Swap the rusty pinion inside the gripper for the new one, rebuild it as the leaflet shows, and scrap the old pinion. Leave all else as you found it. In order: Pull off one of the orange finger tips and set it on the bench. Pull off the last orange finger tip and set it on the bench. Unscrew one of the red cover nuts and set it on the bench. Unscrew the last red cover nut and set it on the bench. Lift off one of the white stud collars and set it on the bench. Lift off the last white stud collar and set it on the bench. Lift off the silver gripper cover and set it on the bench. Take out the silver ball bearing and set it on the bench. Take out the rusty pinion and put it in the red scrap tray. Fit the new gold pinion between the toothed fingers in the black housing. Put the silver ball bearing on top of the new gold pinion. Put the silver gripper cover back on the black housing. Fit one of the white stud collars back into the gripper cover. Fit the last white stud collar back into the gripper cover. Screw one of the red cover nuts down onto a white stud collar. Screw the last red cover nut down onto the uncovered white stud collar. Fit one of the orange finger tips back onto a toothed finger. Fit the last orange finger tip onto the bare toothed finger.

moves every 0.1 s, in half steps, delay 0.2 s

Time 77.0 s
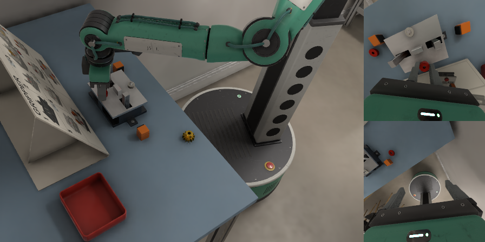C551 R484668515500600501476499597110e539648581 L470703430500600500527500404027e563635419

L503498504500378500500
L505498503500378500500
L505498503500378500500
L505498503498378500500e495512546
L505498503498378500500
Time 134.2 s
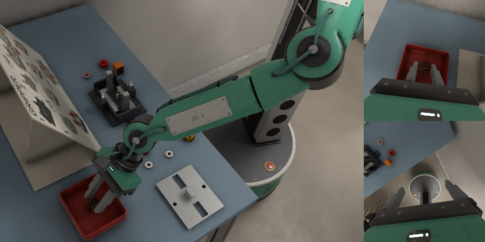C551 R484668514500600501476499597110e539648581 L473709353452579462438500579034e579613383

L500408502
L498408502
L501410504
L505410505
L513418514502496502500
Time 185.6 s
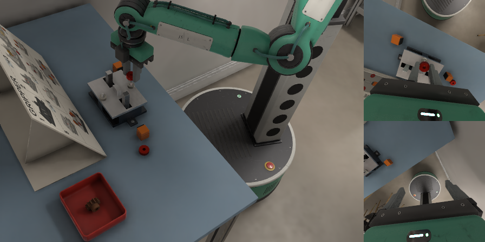C551 R484668515500600501476499597110e539648581 L489698443500600500575500434026e580645424

L502510502
L502508502
L502508502
L502508500
L502508500
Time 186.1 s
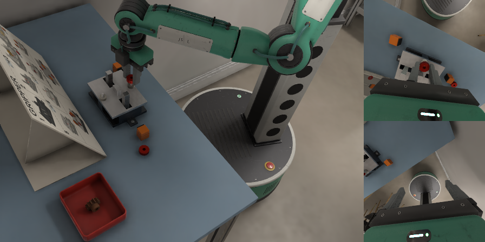C551 R484668515500600501476499597110e539648581 L489701443500600500575500434026e580646425

L502506502
L502502502
hold
hold
L502502502500548500500
L502502502500596500500
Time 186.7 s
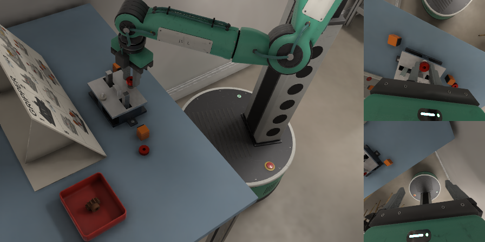C551 R484668515500600501476499597110e539648581 L489703443500600500575500434026e580646425

L502502500502620500500
L502502500502622500500
L500502500500622500500
L500502500498624500500
L500502500500622500500
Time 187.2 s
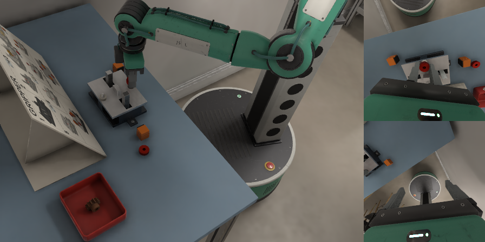C551 R484668515500600501476499597110e539648581 L489703443500600501498501400026e576638412

L500502500500622500500
L500502500498622500500
L500500500498624500500
L500500500500624500500
L500500502500624500500
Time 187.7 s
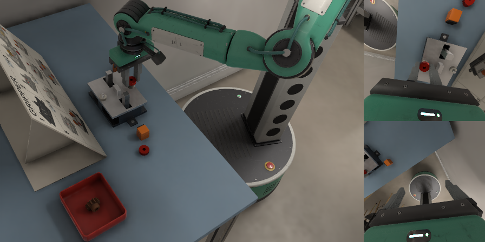C551 R484668515500600501476499597110e539648581 L489703443500600500410500456026e571629402

L500500502498624500500
L500500502498622500500
L500500502500622500500
L500500502500622500500
L500500500500622500500
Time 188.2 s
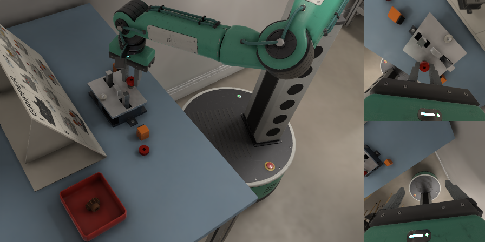C551 R484668515500600501476499597110e539648581 L489703443500600500420500559026e565621396

L500500500500614500500
L500500500498574500500
L500500500498530500510
hold
hold
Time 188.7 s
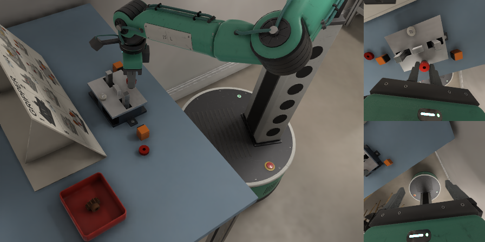C551 R484668515500600501476499597110e539648581 L489703443500600500494500600027e561616394

hold
L503496504500490500500
L503498504500450500500
L502498502500406500500
L502500502500384500500e513524514
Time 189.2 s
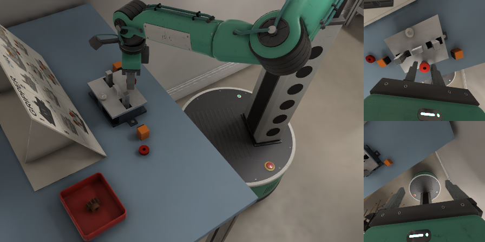C551 R484668515500600501476499597110e539648581 L489703443500600500489500599036e562617394

L502498502500380500500
L502498502498378502500
L502498502498378500500
L502500502500376500500
L500500502500378500500
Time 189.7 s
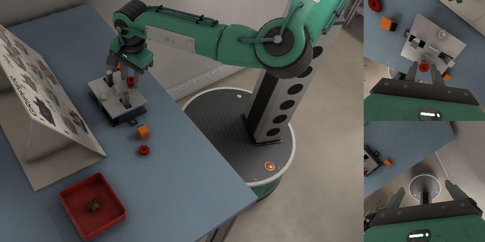C551 R484668515500600501476499597110e539649581 L489703443500600500408500540036e567624398

L503500504498376500500
L503498504498378500500
L503498504498378502500
L502498502498380502500
L502498502500378500500
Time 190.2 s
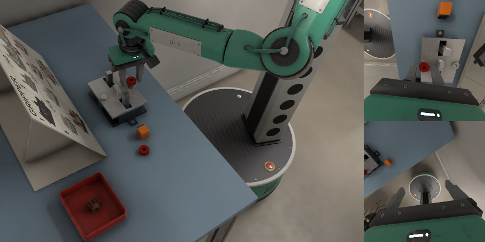C551 R484668515500600501476499597110e539649581 L489703443500600500423500436036e573633405

L502498502500376500500
L500500502498376500500
L501500504498378500500
L503498504500378500500
L502498502498378502500
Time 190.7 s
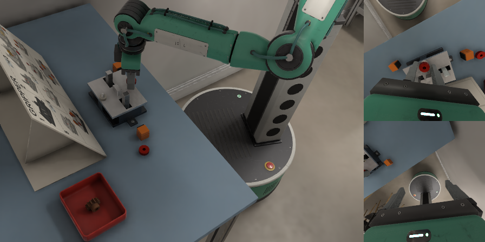C551 R484668515500600501476499597110e539649581 L489703443500600500523500403036e578642417

L502498502498378500500
L503498504498378500500e505524564
L501498504498378500500
L500498502498380500500
L502500502498378500500
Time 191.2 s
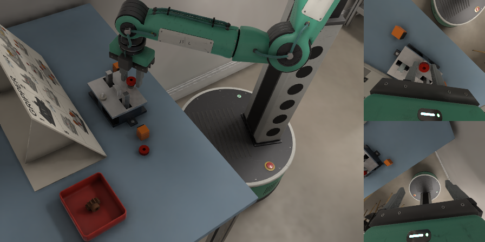C551 R484668515500600501476499597110e539648581 L489703443500600500597500476036e581649434

L502498502498378500500
L501498504498378502500e492508577
L501498504498386502464
L502498502498426500500
hold
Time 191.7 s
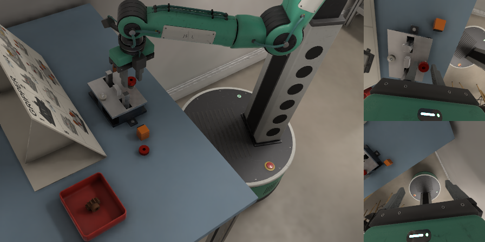C551 R484668515500600501476499597110e539648581 L489703443500600501565499576036e581652454

hold
hold
hold
L503498505500548500500
L503498504500594500500e505496434
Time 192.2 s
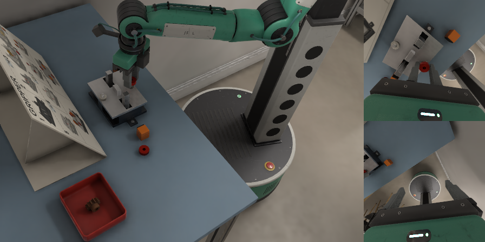C551 R484668515500600501476499597110e539648581 L489703442500600500546500589027e581652457

L503498504500616500500
L503498504500616500500
L503498504500618498500
L503498504500618498500e491480420
L503498504502618498500
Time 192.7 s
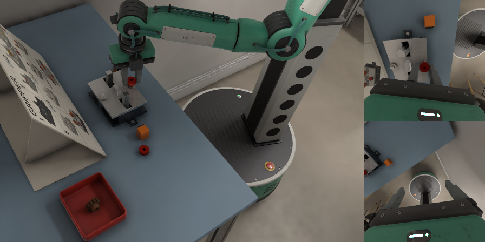C551 R484668515500600501476499597110e539648581 L489703443500600500599500517027e582651440

L502498502502616498500
L502498502500614498500
L502498502500616500500
L502498502500616498500
L502498502500614498500
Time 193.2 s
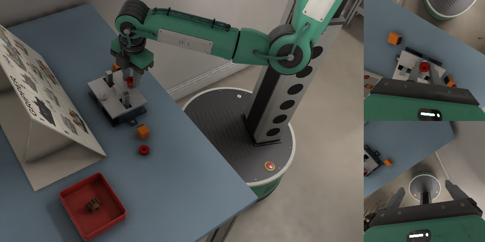C551 R484668515500600501476499597110e539648581 L489703443499600500563501422027e580644422

L500498502500614500500
L500498502500614500500
L500498502500614498500
L500498502500614500500
L500498502500616500500
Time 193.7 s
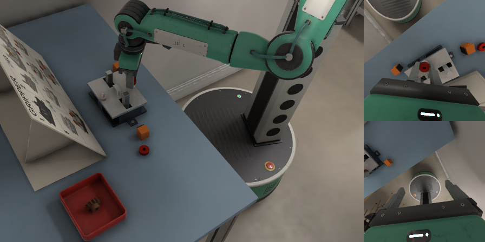C551 R484668515500600501476499597110e539648581 L489703443500600500466500406027e575636410

L500498502500616500500
L500498502500614500500
L500498502500614498500
L500498502500614498500
L500498502500614500500
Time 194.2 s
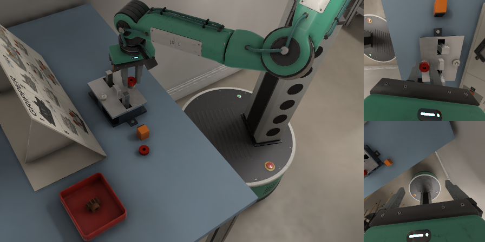C551 R484668515500600501476499597110e539648581 L489704443500600500402500482027e570628401

L500498502500612500500
L500498502500614500500
L500498502500614500500
L500498502500606498500
L500498500500568500500
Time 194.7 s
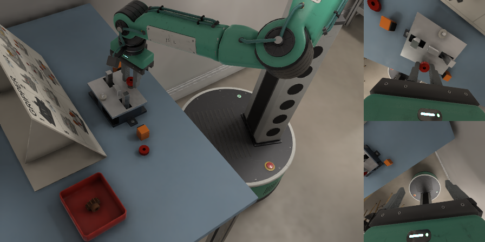C551 R484668515500600501476499597110e539648581 L489704443500600500433500575027e565620396

L500498500498528500510
hold
L500496502500492500500e494496501
L502496502500450500500
L502498502500406500500
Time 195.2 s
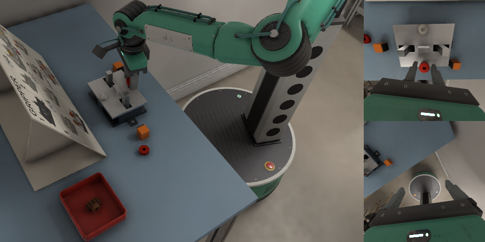C551 R484668515500600501476499597110e539648581 L489704443500600500458500591037e563618395

L505500503500382500500
L502498502498378502500
L502498502498376502500
L503498504500378500500
L503500504500378500500
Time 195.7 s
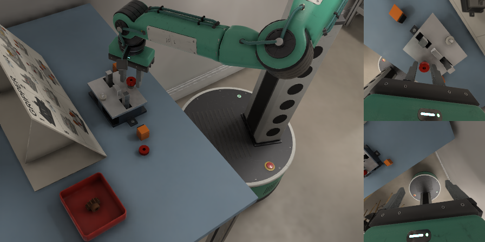C551 R484668515500600501476499597110e539648581 L489703443500600500401500515037e568625399

L502500502498378500500
L500498502498378500500
L500498502500378502500
L502498502500378502500
L504500501498378500500
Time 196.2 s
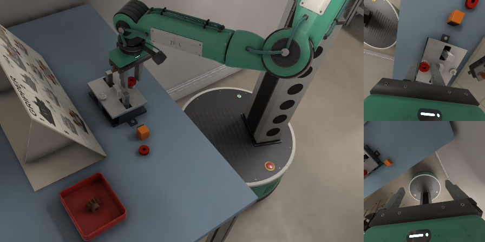C551 R484668515500600501476499597110e539648581 L489703443500600500442500419037e573634407

L503498504498378500500
L503498504500378500500
L500498502500378500500
L500500502498378500500e509528553
L502500502498376500500
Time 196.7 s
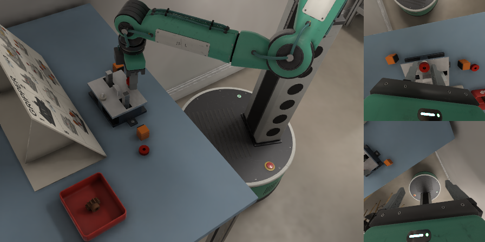C551 R484668515500600501476499597110e539648581 L489703443500600501546501411037e579643419

L502498502498378500500
L503498504498378500500
L501498504498380500500
L503498504498378500500
L500498502498378502500e497514574
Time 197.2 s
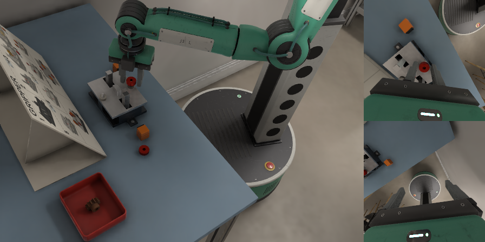C551 R484668515500600501476499597110e539648581 L489704443501600501600499502037e582650436

L502500502498378500500
L500498502498378500500
L503498504498378500500e486502581
L503498504498386500464
L500498502498426500500
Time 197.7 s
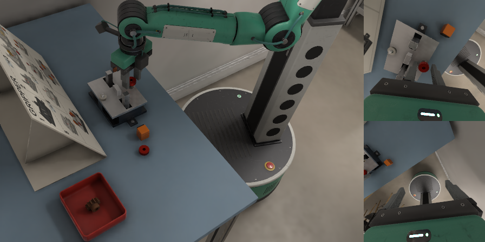C551 R484668515500600501476499597110e539648581 L489704443500600501543499590037e581652457

L500498502498472500500
hold
hold
hold
L501496506500550500500
L501496506500600500500e508502431
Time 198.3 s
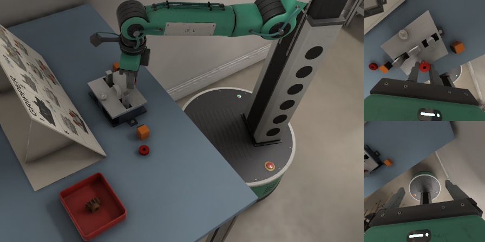C551 R484668514500600501476499597110e539648581 L489704442500600500511500599027e580652463

L501496506500624500500
L501496506502624500500
L501496506502624500500e500490414
L501496506502624500500
L501496506502624500500
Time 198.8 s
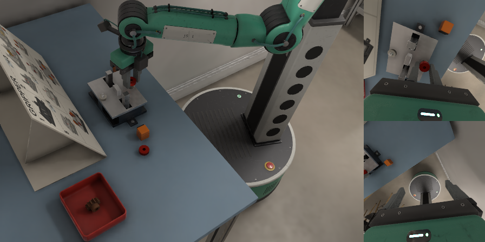C551 R484668514500600501476499597110e539648581 L489704442500600500583500555027e582651444

L501496506502624500500
L501496506502622498500
L503496505500622498500e483468428
L503496505500624498500
L503496505500624498500
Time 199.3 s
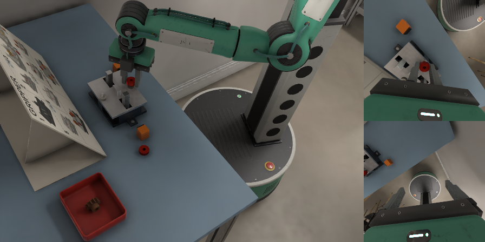C551 R484668514500600501476499597110e539648581 L489704442499600500588501452027e581646425

L505496505500622498500
L505496503500620498500
L505496503500622498500
L504496501500622498500
L504496501500622498500
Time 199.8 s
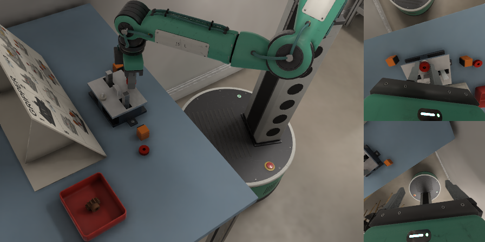C551 R484668515500600501476499597110e539648581 L488704443499600501497500400027e576638411

L504496501498620498500
L504496499498622498500
L502496500498624498500
L502496500498620498500
L502496498498620498500
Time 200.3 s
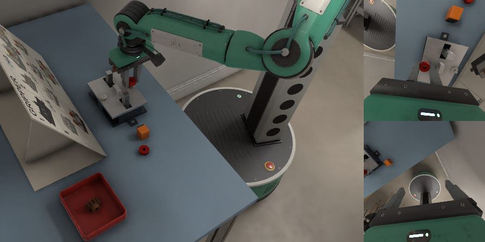C551 R484668515500600501476499597110e539648581 L489704443500600501410500457027e570629402

L502496498500620500500
L500496498500622500500
L500496498498620500500
L500496498498614500500
L498496498498572500500
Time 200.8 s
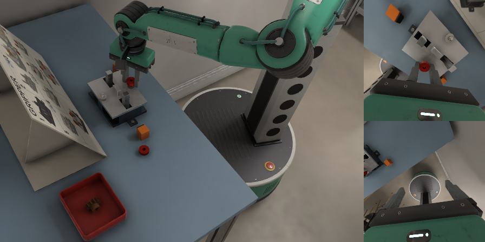C551 R484668515500600501476499597110e539648581 L489704443500600501420499560027e565621396

L498496498498528500510
hold
L500496500500492500500
L502496502500450500500
L502498502500406500500
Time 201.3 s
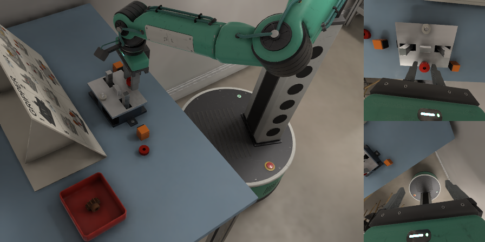C551 R484668515500600501476499597110e539648581 L489704443500600500452500588037e563618395

L503500504498384500500
L502498502498378500500
L502498502500376500500
L502498502500378500500e515528521
L502500502498378500500
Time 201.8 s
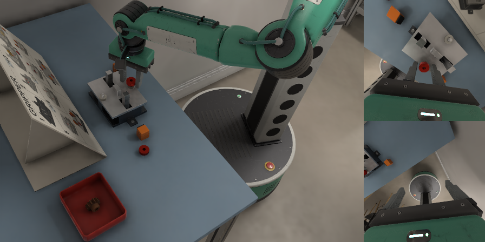C551 R484668515500600501476499597110e539648581 L489704443500600500402500519037e568626400

L502498502498376500500
L503498504498378502500
L500498502498380502500
L503500504500378500500
L502498502500378500500
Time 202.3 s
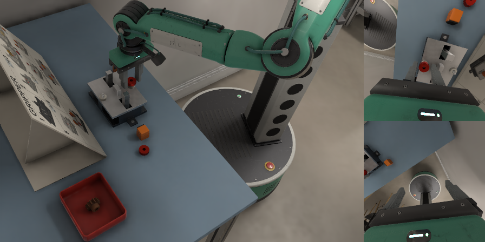C551 R484668515500600501476499597110e539648581 L489704443500600500439500421037e574634407

L503498504498378500500
L500498502498376500500
L502500502498378500500
L502500502498378502500
L503498504498380502500
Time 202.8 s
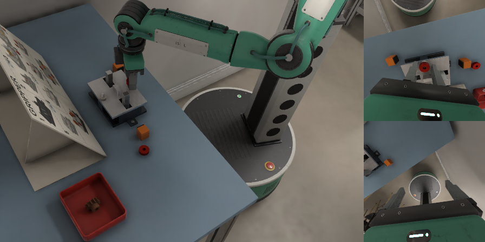C551 R484668515500600501476499597110e539648581 L489704443500600500544500410037e579643420

L503498504500378500500e507524562
L500498502500378500500
L500498502498378500500
L503500504498378500500
L502498502498378500500
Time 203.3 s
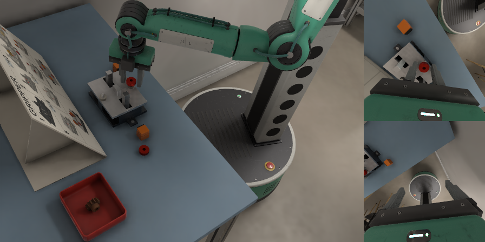C551 R484668515500600501476499597110e539648581 L489704443500600501600500498037e582650437

L502498502498378500500e493510575
L500498502498378500500
L500498502498380500500
L501498504498386500463
L501498504498428500500
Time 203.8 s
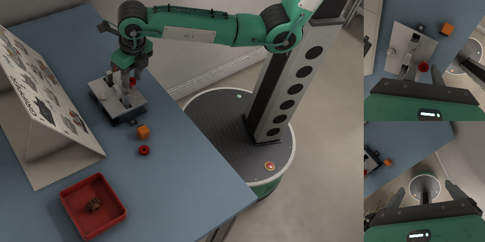C551 R484668515500600501476499597110e539648581 L489704443500600501546499589037e581652458

L501496506500472500500
hold
hold
hold
L501496506500550500500
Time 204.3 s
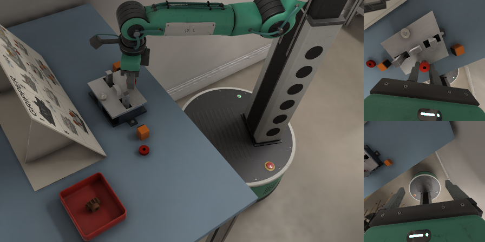C551 R484668515500600501476499597110e539648581 L489704442500600500504500600026e579652465

L501496506500600500500
L501496506500624500500
L501496506500624500500
L501496506500624500500e502492414
L501496506502626500500
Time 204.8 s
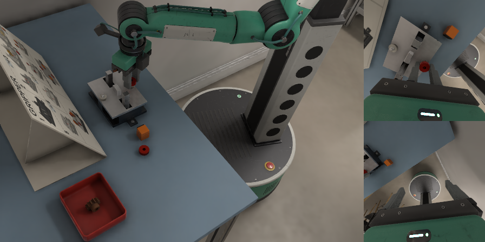C551 R484668514500600501476499597110e539648581 L489704442500600500572500569026e582652452

L501496506502626500500
L501496506502626500500
L503496505500626498500
L503496505500626498500e484470424
L503496505500624498500
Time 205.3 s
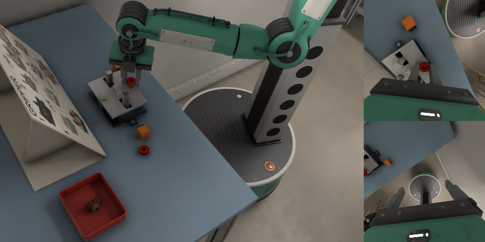C551 R484668514500600501476499597110e539648581 L489704442499600500594500467026e582648431

L503496505502624498500
L503496504500624498500
L503496504500624498500
L505496503500622498500
L504496501500622498500
